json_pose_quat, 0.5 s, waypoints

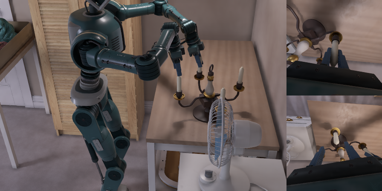R 422 -107 1110, 17 3 -99, -21 98 0, 64. L 544 97 1035, 33 -8 -94, 23 97 0, 21. Base. Camera 398 -1610 1940, -8 84 -54, 100 7 -3
{"right": {"position": [0.422, -0.107, 1.110], "rotation": [0.084, -0.106, 0.991, 0.008], "gripper": 0.064}, "left": {"position": [0.544, 0.097, 1.035], "rotation": [0.172, 0.112, 0.979, -0.019], "gripper": 0.021}, "base": [0.000, 0.000, 0.000]}

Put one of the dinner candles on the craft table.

{"right": {"rotation": [0.084, -0.106, 0.991, 0.009]}, "left": {"position": [0.544, 0.097, 1.083], "gripper": 0.018}}
